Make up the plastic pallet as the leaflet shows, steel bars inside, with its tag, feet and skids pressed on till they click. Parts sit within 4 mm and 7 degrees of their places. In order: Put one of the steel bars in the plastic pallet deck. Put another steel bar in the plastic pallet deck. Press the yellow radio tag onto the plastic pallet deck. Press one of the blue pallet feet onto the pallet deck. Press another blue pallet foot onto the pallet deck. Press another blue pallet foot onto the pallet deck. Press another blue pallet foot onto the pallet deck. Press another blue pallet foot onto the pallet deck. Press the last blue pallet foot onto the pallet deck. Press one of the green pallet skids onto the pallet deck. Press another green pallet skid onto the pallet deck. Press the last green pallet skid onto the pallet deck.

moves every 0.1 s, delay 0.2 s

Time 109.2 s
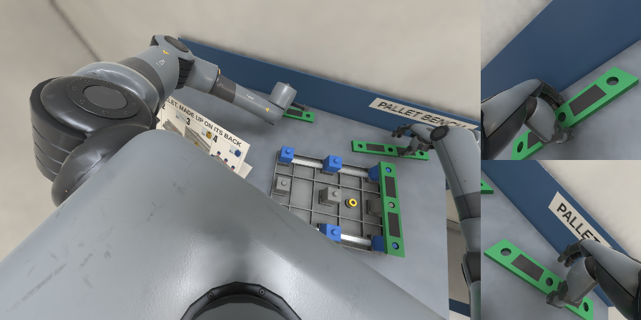C567 R650655329501600499514501599065t516506624i527587625m506587624r487540567e604584232 L544667379502600501473501404043t516484623i526424625m506424624r487460565e458576343 E536568

Lm500517495r500500497
L499499500r500500497
L499493500r500500497
L500486500500501500500e496489505
L500475499500503500500m500516495r500499498e493483507
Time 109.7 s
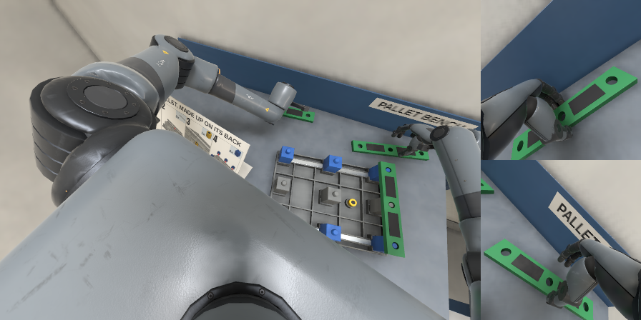C567 R650655329501600499514501599065t516506624i527587625m506587624r487540567e604584231 L544667379502600501473501404042t516483624i526424625m506424625r487460560e457575343 E536568

L500467497500505500500e488480507
L501459496500508500500e485476508
L503455494500511500500r500499499e485473508
L504459489500512500500e487475506
L506466482500513500500e490479503
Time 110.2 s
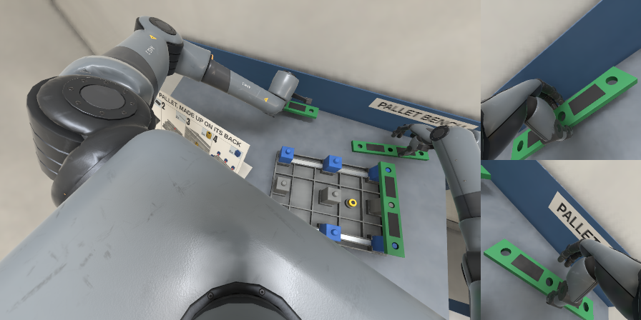C567 R650655329501600499514501599065t516506624i527587625m506587624r487540567e604584231 L544650378502600501463502407042t516483624i526424625m506424625r487459558e451564347 E536568

L509478471500514500500e494487502
L512487463500515500500
L513495458499517501500
L515497459499518500500
L514500459500518500500
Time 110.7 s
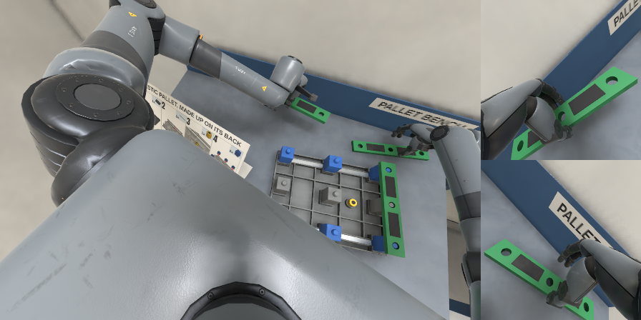C567 R650655329501600499514501599065t516506624i527587625m506587624r487540567e604584231 L549637364502600501440502420042t516483624i526424625m506424625r487458557e448558348 E536568

L512500460500518500500e507500501
L512499460499518500500e509498501
L513498461499518500500e510499501
L513500461500518500500e512501501
L514500461500518500500
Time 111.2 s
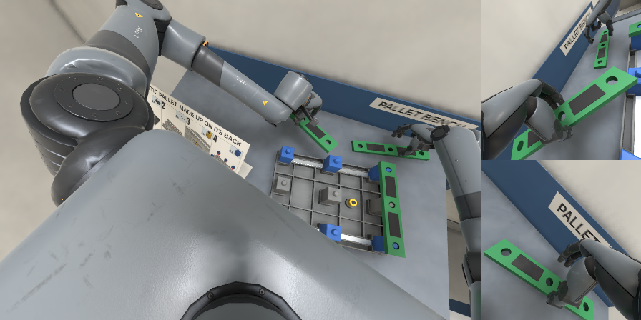C567 R650655329501600499514501599065t516506624i527587625m506587624r487540567e604584232 L556637342502600500417502445042t516483624i526424625m506424625r487458557e452559348 E536568

L515499462500518500500
L515498461500519500500
L513498459499518500500
L513497457499518500500e522498500
L514496455500518500500e526497499
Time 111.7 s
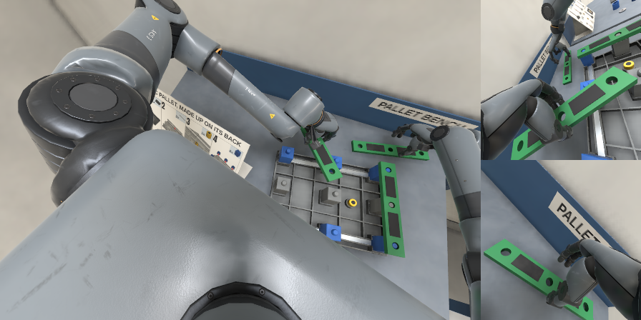C567 R650655329501600499514501599065t516506624i527587625m506587624r487540567e604584231 L563637321502600500403502476042t516483624i526424625m506424625r487458557e461560348 E536568

L515496452500518500500e529498497
L515497452500516500500e531500495
L514498453500515500500e531502493
L512500458500512500500e528504492
L510502464499509500500e524506491
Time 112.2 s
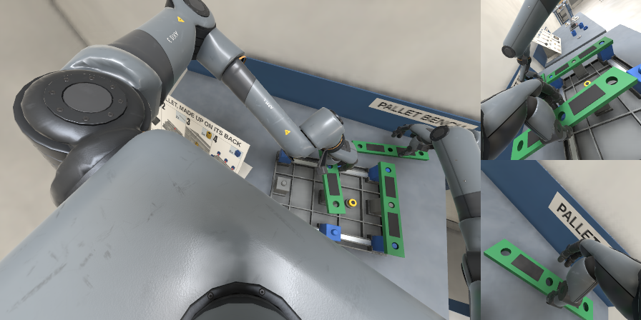C567 R650655329501600499514501599065t516506624i527587625m506587624r487540567e604584232 L571636296501600499400501509042t516483624i526424625m506424625r487458557e477559346 E536568

L508506475499506499500e517508492
L505510484500503499500
L502512493500501500500
L500510498
L499506500
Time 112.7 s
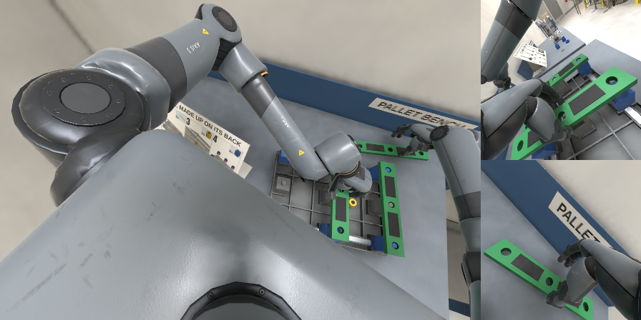C567 R650655329501600499514501599065t516506624i527587625m506587624r487540567e604584232 L575640281501600499402501521042t516483624i526424625m506424625r487458557e486564342 E536568

hold
hold
L500499500
R500501500
R500508499 L501501500
R500515499501500501500 L501504499500500501500
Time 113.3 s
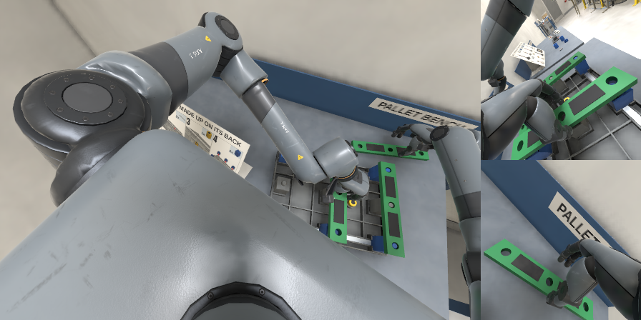C567 R650655329501600499514501599065t516506624i527587625m506587624r487540567e604584232 L575642281501600498402501521042t516483624i526424625m506424625r487458557e486565342 E536568

R500521500 L501505499
R500521501t500503500i500497500m500497500 L501505501
R500517500t500508500i499491500m500492500 L500505501
R500511499t500512500i499488500m500488500 L499505500
R499505499t500511500i499488500m500488500 L500506500
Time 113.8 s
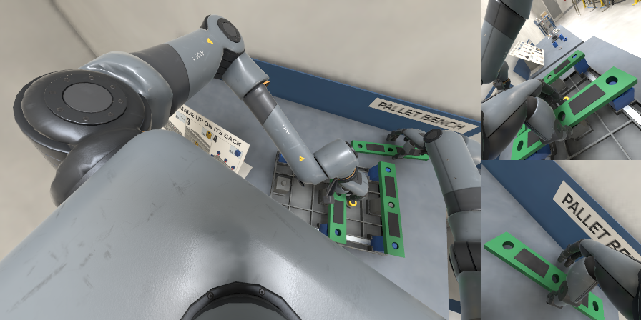C567 R650665329500600500514500599061t516507624i527585625m506585624r487540567e600586237 L576645281500600498402500521042t516483624i526425625m506424625r487458557e486567341 E536568

R500501500t500510500i499489500m500489500 L500506500
Rt501503499i500498499m500498499 L500506500
Rt502516497i500494498m500494497r500500498 L500507500
Rt503528494i499489498m500490496r500500497 L500507500
Rt503530493i499487498m500487496r500500497
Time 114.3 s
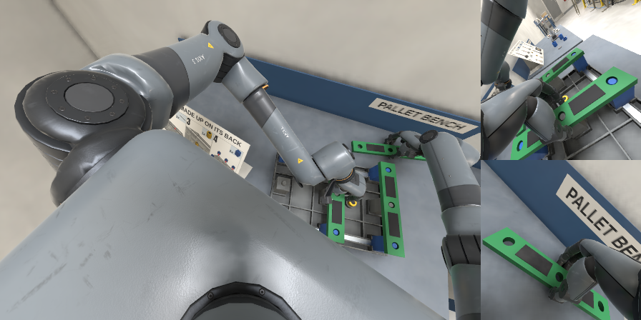C567 R650667329501600500514500599044t516515623i526575624m506576624r487540566e600586239 L576647281501600498402501521042t516483624i526425625m506425624r487458557e487568340 E536568

Rt503531492i499484497m500485496r500500497 L499503500
Ri499483496r500500497 L499500500
Rr500500497 L499498500
Ri499484497m500485496r500500497 L500496500
hold
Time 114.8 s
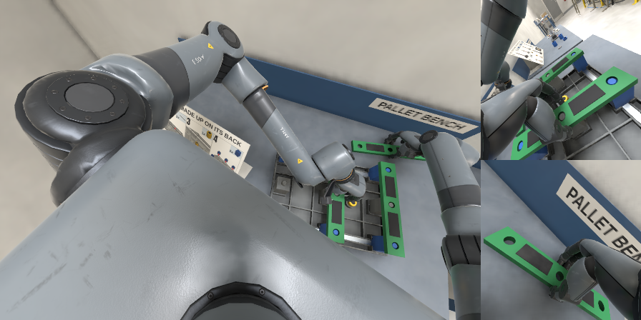C567 R650667329500600500514500599042t516517623i526575624m506575624r487540561e600586238 L576647281500600498402500521042t516483624i526425625m506425624r487458557e486568340 E536568

Rr500501498
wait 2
Rr500501498 L500499500t502484497i499508499m500508498
R500499499 L500500500t500499500i500500501m500501500
R500493499 Lt500501500i500499500m500499500
R500484500500499500500 Lt500501500i500498500m500498500
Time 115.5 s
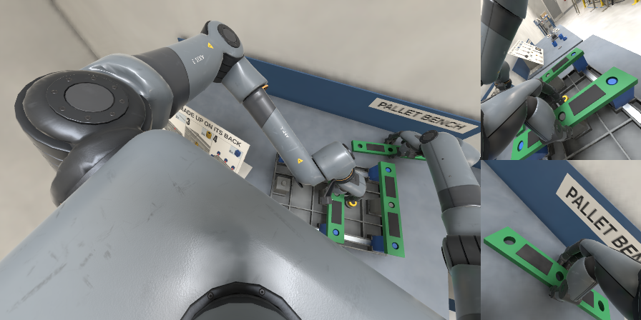C567 R650667329500600500514500599042t516517623i526575625m506576625r487542557e600586238 L576647281500600498402501521043t516484624i526425625m506425625r487458557e486568340 E536568

R499474501500497500500 Lt500501500m500498500
R497466500500495500500e514490485 L499497500t500502500i500497500m500497500
R495458499500493500500e516486482 L499491500t500507500i501493500m500492500r500501504
R491454498500490500500e515486482 L499485500i501493500r500502506
R484459495500489500500e513490480 L496482504500499500500t500504500r500502506
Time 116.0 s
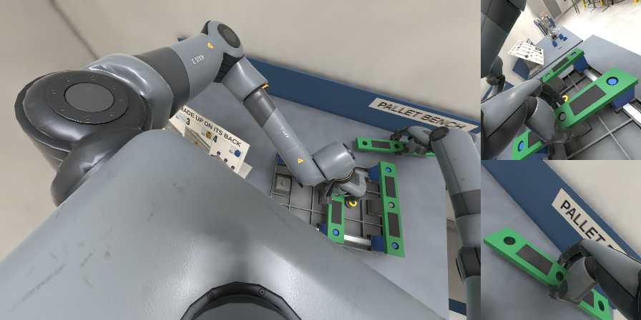C567 R649655329501600500509500600042t516517623i526575625m506575625r487542556e605582230 L576646281500600498402501521050t516487624i526421625m506421625r487458557e486567341 E536568

R475469491500489501500e510493477 L491482509500498500500r500501505e491484509
R464481488500487501500 L482484520500496500500t500499500r500500504
R454489486500484501500 L473487529500493500500
R449494483499482500500 L466491534500490500500
R448497482499481500500 L462494537500488500500e452491510
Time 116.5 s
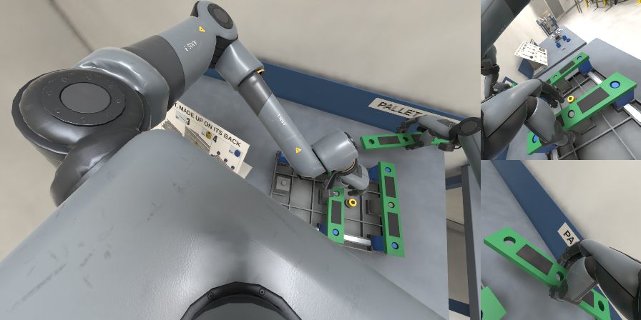C567 R636638325501600500487500599042t516517623i526575625m506575625r487542556e610580217 L570637288501600498401501517061t516492624i527415625m506415625r487460566e476560346 E536568

R450499482500481501500 L462496539500487500500e451490506
R452500482500481501500 L464497540500486501500e451490502
R453500483500481501500 L464497541500485501500e451489498
R453501484499480501500 L462498541500484500500e451487494
R454500485499480501500 L462497541500483500500
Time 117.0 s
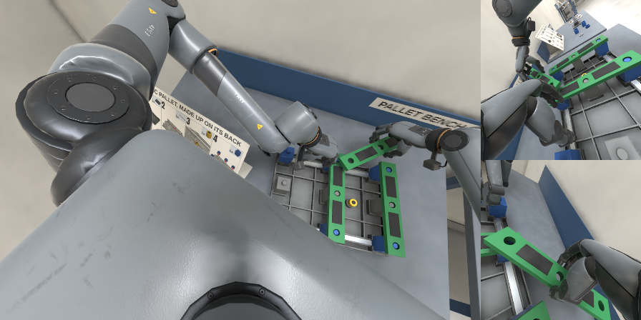C567 R610636315502600500454500589042t516517623i526575625m506575625r487542556e610580207 L551633309501600498400501493060t516492624i527415625m506415625r487460566e449554349 E536568

R454499485500481501500 L464497541500483500500
R453499484500481500500 L464497540500484501500
R452498483500481500500 L464496538501485501500
R449498482500481501500 L464496539501485500500
R447498482499481501500 L464495539500486500500
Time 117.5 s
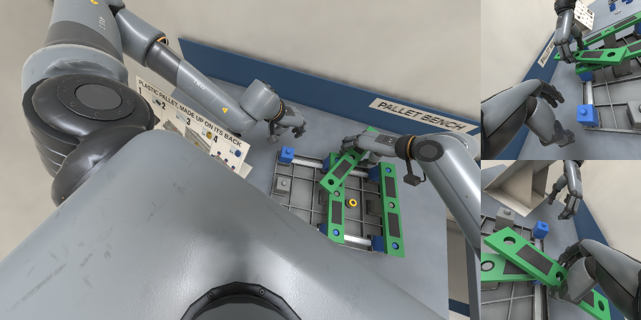C567 R585637307502600501425501567042t516517623i526575625m506575625r487542556e609581205 L531632331502600499407501463060t516492624i527415625m506415625r487460566e426547342 E536568

R447496483499482500500 L466494537500488500500e477477484
R448496483500483500500 L468494534500491500500
R449497482500485501500 L473496529500493500500
R451499481500487501500 L478498524501495500500
R455501483500489500500 L484498518501496500500
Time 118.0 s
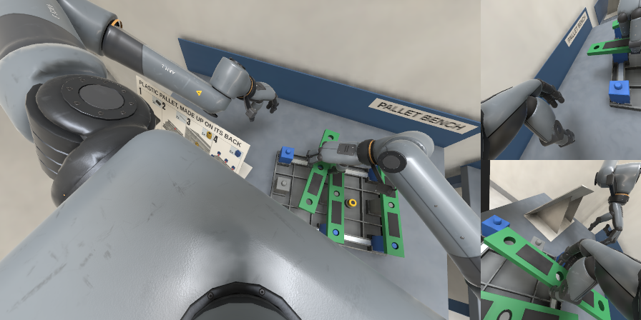C567 R557636298501600501408501538042t516517623i526575625m506575625r487542556e607585208 L513629351502600499418502443060t516492624i527415625m506415625r487460566e413536334 E536568

R461503486500492500500 L488498513
R471505491500495501500 L493499507
R482509494500497501500
R492511497500498500500
R497511498
